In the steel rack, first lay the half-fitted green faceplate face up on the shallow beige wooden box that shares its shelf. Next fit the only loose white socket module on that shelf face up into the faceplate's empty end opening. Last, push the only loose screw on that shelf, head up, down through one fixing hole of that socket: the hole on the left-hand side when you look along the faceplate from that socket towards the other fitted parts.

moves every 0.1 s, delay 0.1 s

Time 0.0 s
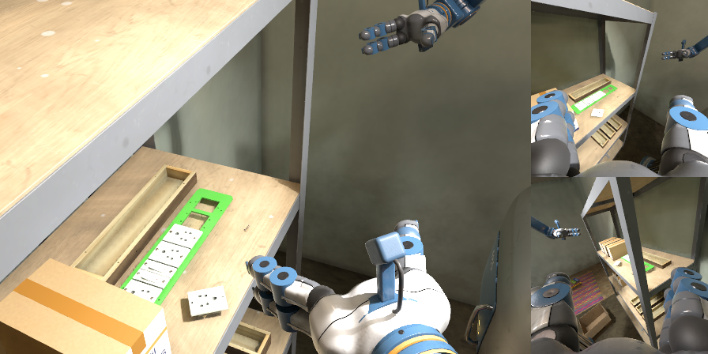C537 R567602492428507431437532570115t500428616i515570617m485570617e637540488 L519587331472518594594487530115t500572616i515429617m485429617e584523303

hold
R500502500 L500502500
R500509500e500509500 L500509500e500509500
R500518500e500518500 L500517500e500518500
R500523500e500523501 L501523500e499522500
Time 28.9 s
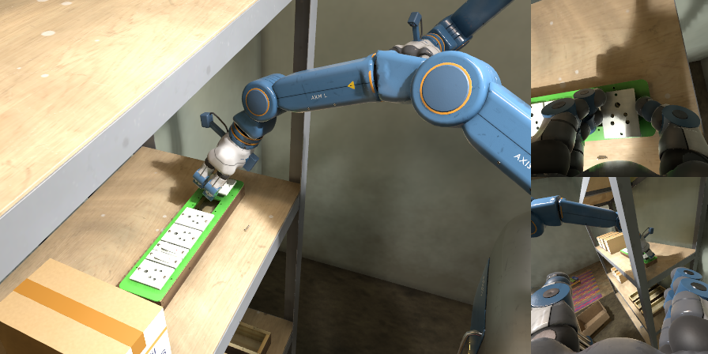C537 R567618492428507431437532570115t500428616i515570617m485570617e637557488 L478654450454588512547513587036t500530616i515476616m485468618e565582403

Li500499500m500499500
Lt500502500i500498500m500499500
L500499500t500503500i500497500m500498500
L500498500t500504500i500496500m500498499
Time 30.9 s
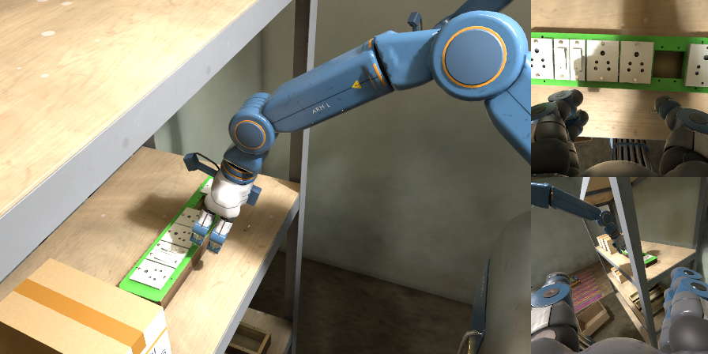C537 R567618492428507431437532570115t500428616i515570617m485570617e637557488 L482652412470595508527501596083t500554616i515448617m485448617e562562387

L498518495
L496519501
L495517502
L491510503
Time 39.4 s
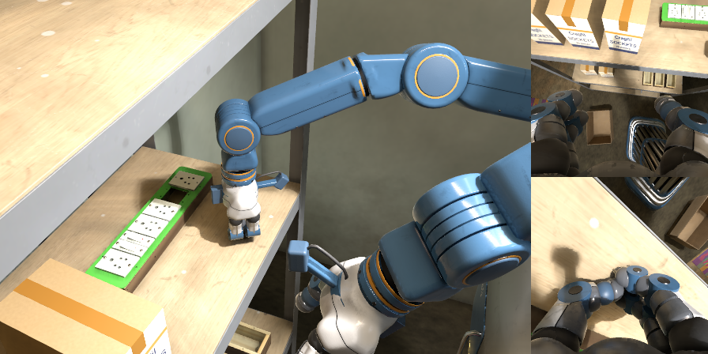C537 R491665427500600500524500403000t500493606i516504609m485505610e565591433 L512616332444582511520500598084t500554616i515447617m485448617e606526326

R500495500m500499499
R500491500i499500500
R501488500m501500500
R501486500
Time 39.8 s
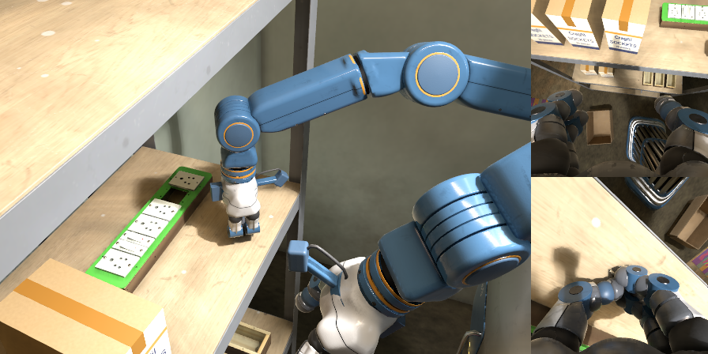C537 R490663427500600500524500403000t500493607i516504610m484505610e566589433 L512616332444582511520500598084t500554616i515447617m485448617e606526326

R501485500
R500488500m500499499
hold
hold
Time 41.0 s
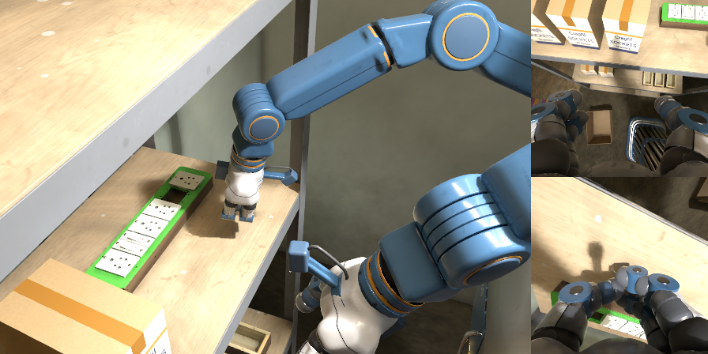C537 R489655430479597512492511401000t500493607i516505610m484506610e571573432 L512616332444582511520500598084t500554616i515447617m485448617e606526326

R493496508494522517500
R494496509494522517500
R494497510495522517500m500499499e505488479
R494497510495522517500
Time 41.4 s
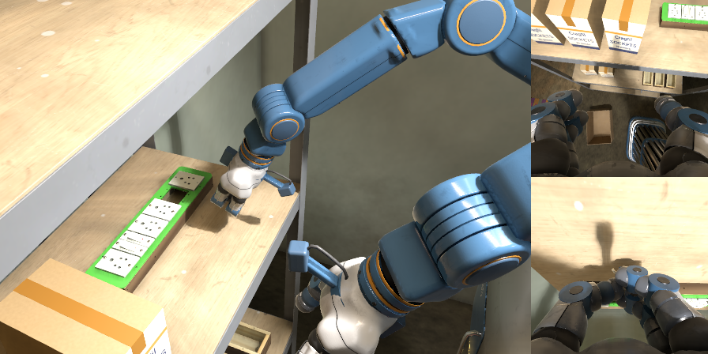C537 R486653435458589516454494411000t500493607i516505610m485506610e575565427 L512616332444582511520500598084t500554616i515447617m485448617e605526326

R494498508495522516500
R494498508494522516500
R494497509495522517500
R494497510495523517500
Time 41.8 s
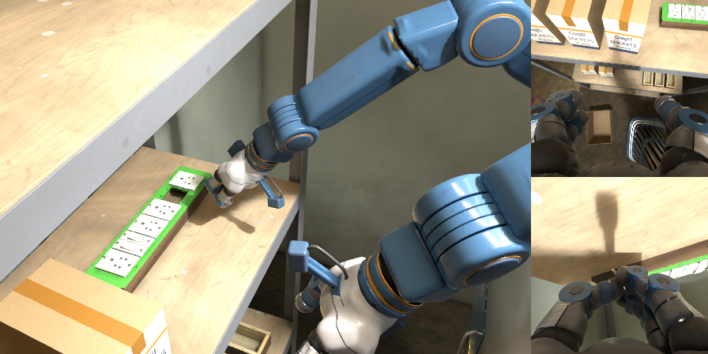C537 R483653439443578525431472433000t500493607i516505610m484506610e575565412 L512616331444582511520500598084t500554616i515447617m485448617e605526326

R493497509495523517500
R493497509496522517500
R493497510497522517500
R492497511500522517500
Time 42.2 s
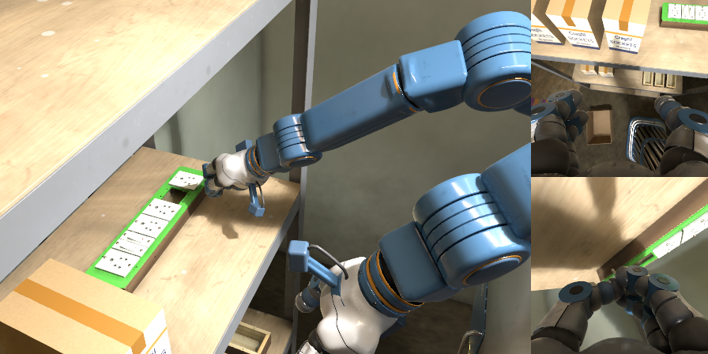C537 R480651443436565541423449461000t500493607i515505610m484506610e574576394 L512616331444582511520500598084t500554616i515447617m485448617e605526326

R491497511503522517500
R491497511505523517500
R491498511505523517500
R492499510505521516500
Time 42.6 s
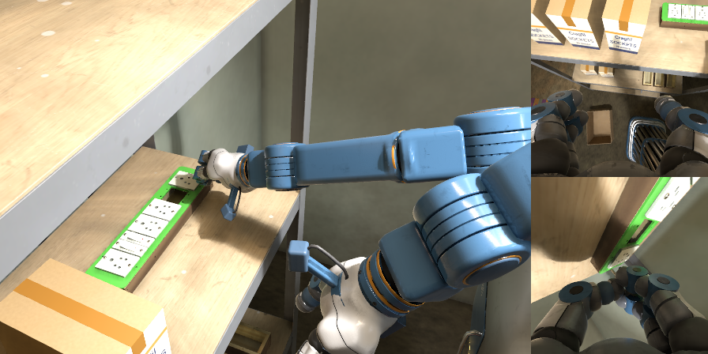C537 R475649448440546565430430485000t500493607i515505610m484506610e574602381 L512616331444582511520500598084t500554616i515447617m485448617e605526326

R493500509504518515500
R493503507503513511500
R495506506503509507500
R496508504
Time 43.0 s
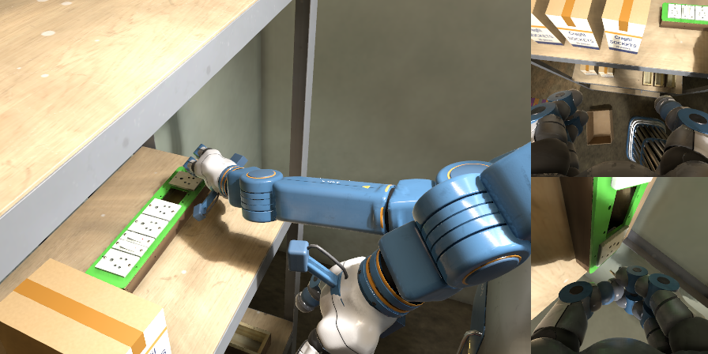C537 R472650452450531581443418496000t500493607i515505610m484506610e571618387 L512616332444582511520500598084t500554616i515447617m485448617e605526326

R496508502
R498504501
hold
hold
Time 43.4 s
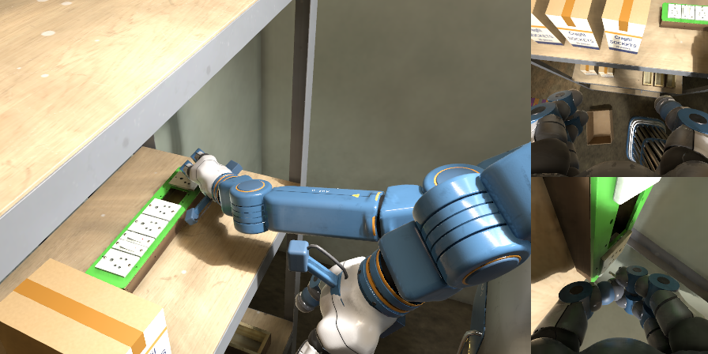C537 R470653452451530582444417497000t500493607i515505610m484506610e570620389 L512616331444582511520500598084t500554616i515447617m485448617e605526326

hold
R500502502
R500504503
R500503502
hold
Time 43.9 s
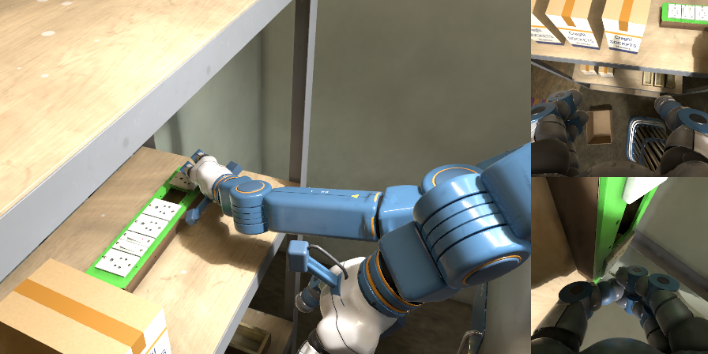C537 R470654453451530582444417497000t500493607i515505610m484506610e570621390 L512616332444582511520500598084t500554616i515447617m485448617e605526326

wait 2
R500500500
R500502500
R500502500500501500500
R501502500
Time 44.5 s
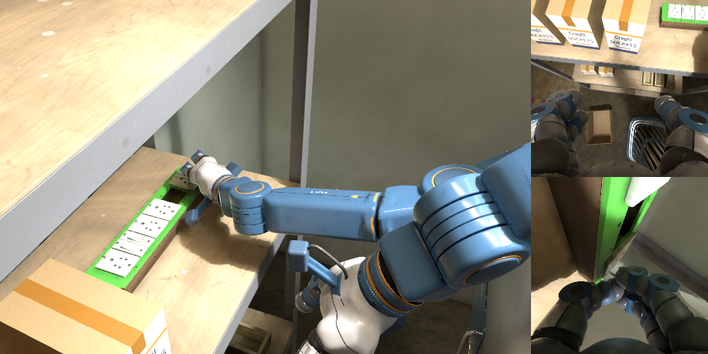C537 R470655453451530582444417497000t500493607i516505610m484506610e570622391 L512616332444582511520500598084t500554616i515447617m485448617e605526326

hold
hold
hold
hold
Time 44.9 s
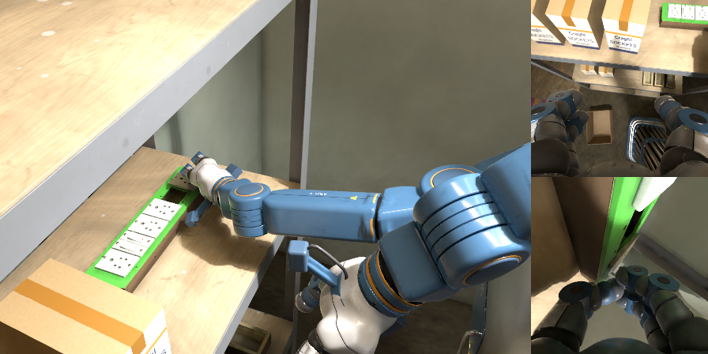C537 R470655453452530582444417497000t500493607i516505610m484506610e570622391 L512616331444582511520500598084t500554616i515447617m485448617e605526326

hold
hold
hold
hold
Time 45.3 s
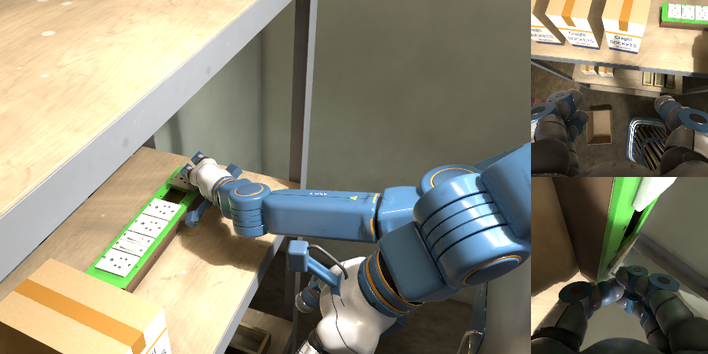C537 R470655453452530582444417497000t500493607i516505610m484506610e570622391 L512616331444582511520500598084t500554616i515447617m485448617e605526326

hold
hold
hold
hold
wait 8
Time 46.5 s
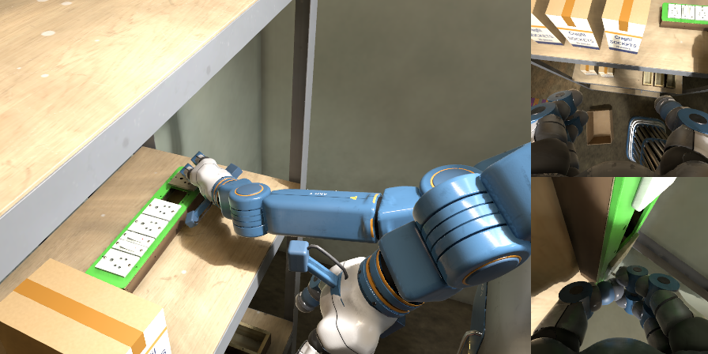C537 R470655453452530582444417497000t500493607i516505610m484506610e570622391 L512616332444582511520500598084t500554616i515447617m485448617e605526326

hold
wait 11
R500498500
R500497500
R500497498
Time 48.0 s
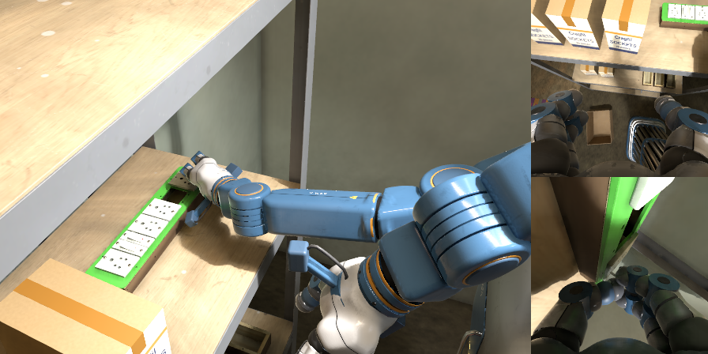C537 R470654453452530582444417497000t500493607i516505610m484506610e570621391 L512616332444582511520500598084t500554616i515447617m485448617e605526326

R501497497
hold
hold
hold
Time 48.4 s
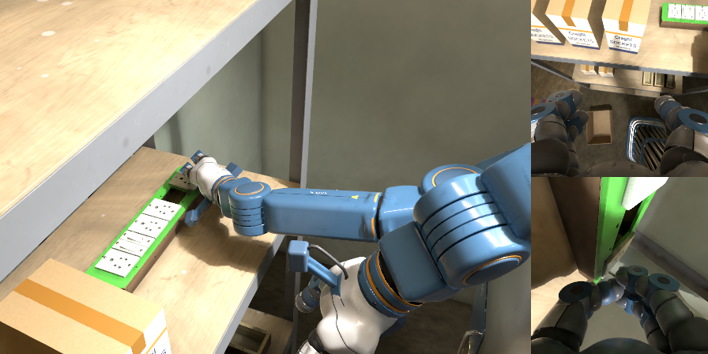C537 R470654453452530582444417497000t500493607i516505610m484506610e570621390 L512616331444582511520500598084t500554616i515447617m485448617e605526326

R500500500
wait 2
R500500500
R500501500
hold
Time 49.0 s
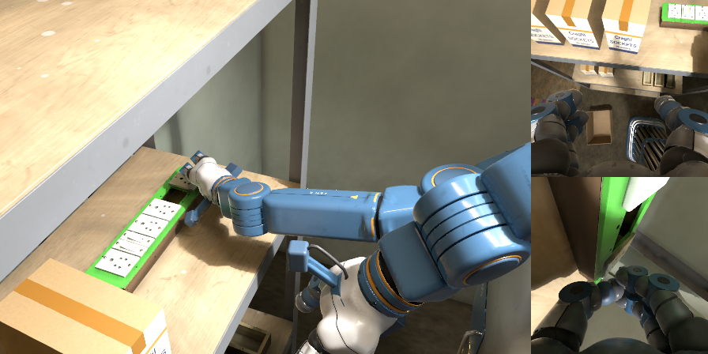C537 R470654453452530582444417497000t500493607i516505610m484506610e570621391 L512616331444582511520500598084t500554616i515447617m485448617e605526326

hold
R500501499
hold
hold
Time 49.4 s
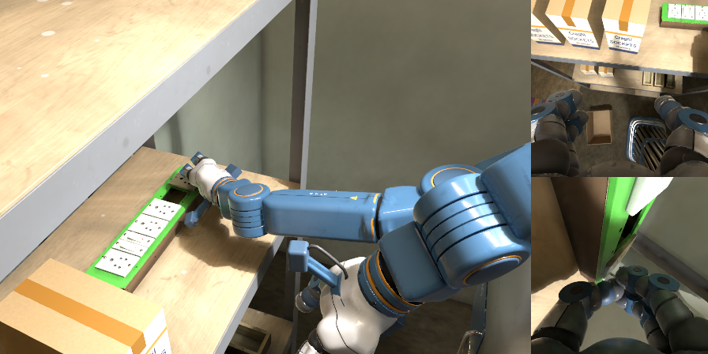C537 R470655452452530582444417497000t500493607i516505610m484506610e570622391 L512616331444582511520500598084t500554616i515447617m485448617e605526326

hold
R501499500
hold
hold
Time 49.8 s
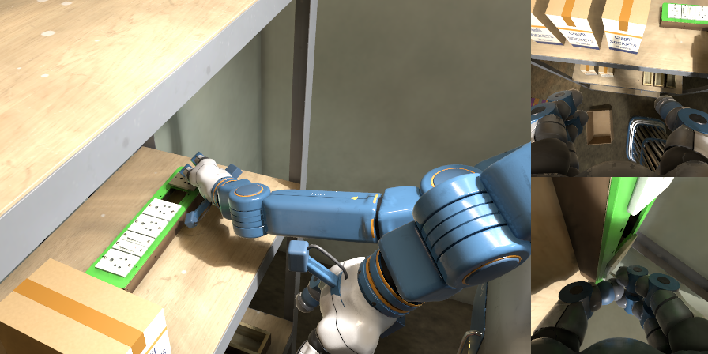C537 R470654452452530582444417497000t500493607i516505610m484506610e570622390 L512616331444582511520500598084t500554616i515447617m485448617e605526326

hold
hold
hold
hold
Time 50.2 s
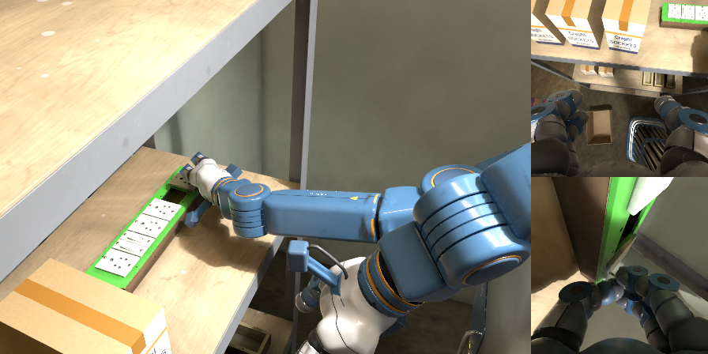C537 R470654452452530582444417497000t500493607i516505610m484506610e570622390 L512616332444582511520500598084t500554616i515447617m485448617e605526326

hold
hold
hold
hold
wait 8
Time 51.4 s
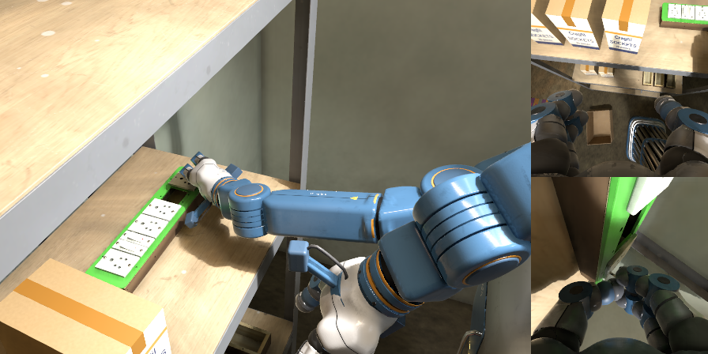C537 R470654452452530582444417497000t500493607i516505610m484506610e570622390 L512616331444582511520500598084t500554616i515447617m485448617e605526326

hold
hold
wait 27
R500499500
R500498500
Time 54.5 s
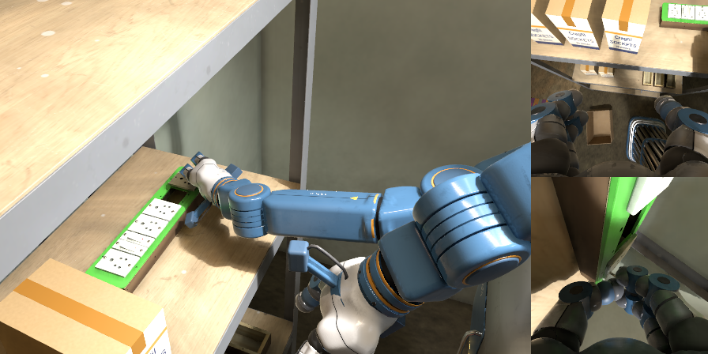C537 R470654452452530582444417497000t500493607i516505610m484506610e570621391 L512616331444582511520500598084t500554616i515447617m485448617e605526326

R500498501
hold
R500499501
hold
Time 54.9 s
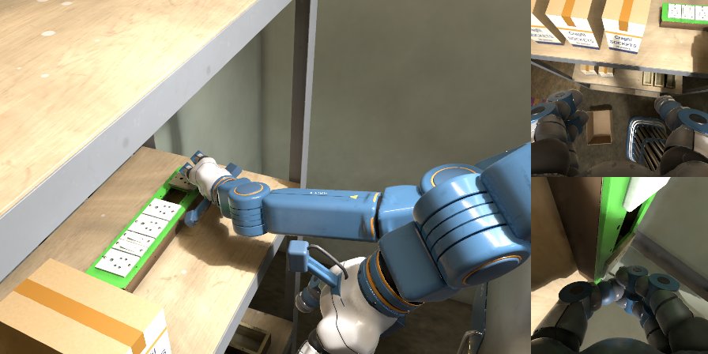C537 R470654453452530582444417497000t500493607i516505610m484506610e570621391 L512616332444582511520500598084t500554616i515447617m485448617e605526326

R501500500
hold
R500501500
hold
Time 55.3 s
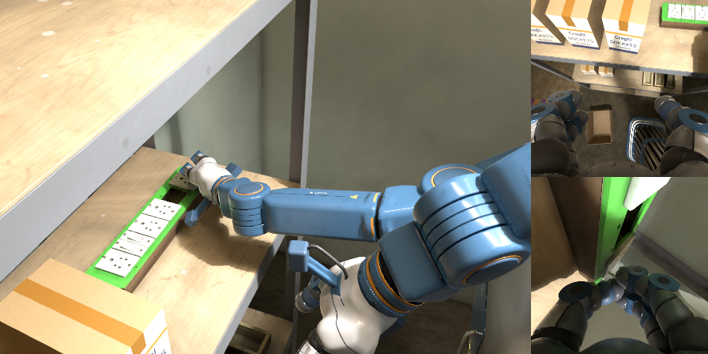C537 R470654453452530582444417497000t500493607i516505610m484506610e570621391 L512616331444582511520500598084t500554616i515447617m485448617e605526326

hold
R501500500
R501501500
hold
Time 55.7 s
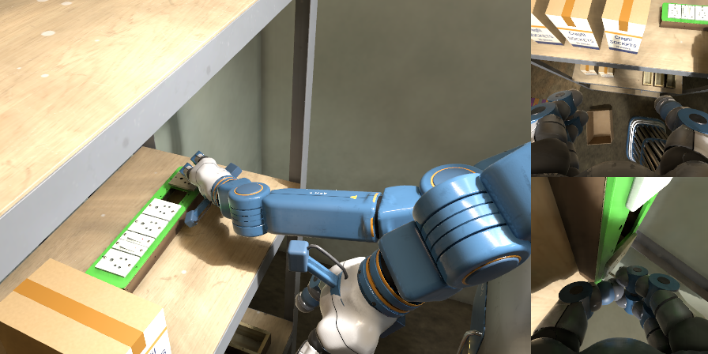C537 R470655453452530582444417497000t500493607i516505610m484506610e570622391 L512616331444582511520500598084t500554616i515447617m485448617e605526326

R500500500
hold
hold
R500500499501500500500
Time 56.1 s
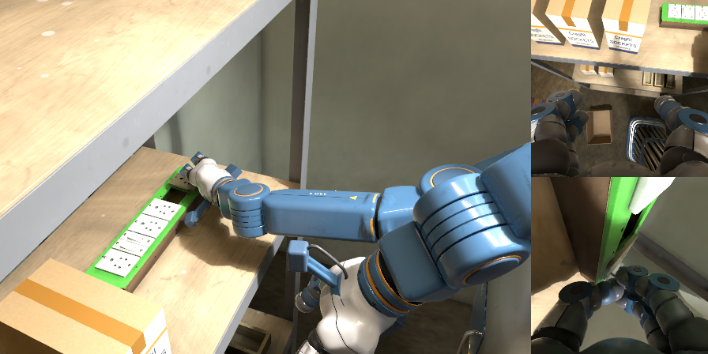C537 R470655453452530582444417497000t500493607i516505610m484506610e570622391 L512616332444582511520500598084t500554616i515447617m485448617e605526326

R500500499502500499500
R501501499503500499500e499500501
R501501499505500498500e500500502
R500500499505500498500
